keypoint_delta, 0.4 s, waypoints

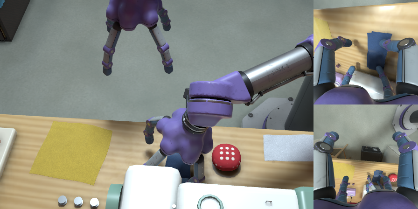R -73 705 713, 0 100 0, 72 0 -70, 195, tips 0 -110 179, 109 0 179, 0 109 179, -109 0 179. L -2 842 448, -33 94 2, 71 23 66, 115, tips 0 67 178, 68 0 179, 0 -67 179, -67 0 179. Camera 1639, -3 80 59, 100 3 0

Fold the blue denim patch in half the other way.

R500500500 L501500504521501496482498534t500500500i500500500m500500500r500500500
